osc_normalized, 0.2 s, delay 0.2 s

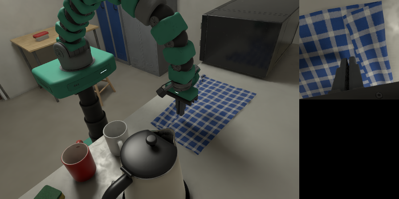R 650 63 946, -4 1 -100, -100 3 4, 3. Camera 974 -391 1438, -58 54 -61, 73 68 -10

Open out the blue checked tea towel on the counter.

[0.002, 0.000, -0.043, -0.006, 0.004, 0.000, 0.88]
